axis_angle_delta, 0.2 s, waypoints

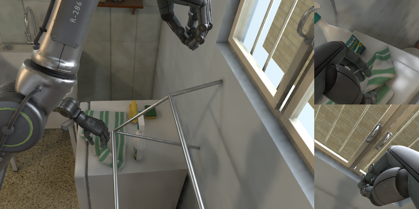R 668 4 920, 28 0 -96, 96 0 28, 0, tips 18 54 146, 27 61 150, 5 59 148, -15 61 145, -33 63 130. L 453 422 76, 11 -1 -99, -94 33 -11, 34, tips 18 -30 148, 25 -81 149, 5 -81 149, -15 -82 145, -32 -85 130. Camera 502 -491 1190, 18 72 -67, 98 -15 11

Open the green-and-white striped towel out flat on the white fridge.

right position: 0.0 0.0 0.0; gripper: 0.1; thumb: 0.3 2.4 -1.1; index: -0.4 -1.7 -0.8; middle: 0.0 -0.6 -0.3; ring: 0.0 0.0 0.0; little: 0.0 0.0 0.0
left position: -0.1 -0.1 -0.2; rotation: 0.05 0.07 -1.00 13.1; gripper: 3.4; thumb: 0.0 0.0 0.0; index: 0.0 0.0 0.0; middle: 0.0 0.0 0.0; ring: 0.0 0.1 0.0; little: 0.0 0.0 0.0
